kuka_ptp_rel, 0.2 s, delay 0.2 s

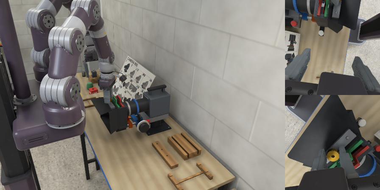R joints -48 28 23 101 1 28 -93, 309 92 242, -1 -1 -100, 63 78 -1, 30. L joints 33 2 36 111 25 46 -144, 308 270 314, -1 -37 -93, -100 3 0, 94. Torso joints 852. Base. Camera -12 -923 823, 40 79 -47, 89 -45 1

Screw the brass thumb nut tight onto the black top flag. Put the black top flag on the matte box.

R: PTP_REL {A1 0.12, A2 0.04, A3 0.02, A4 -0.17, A5 0.34, A6 0.35, A7 -0.98}
R: GRIP(16.9)
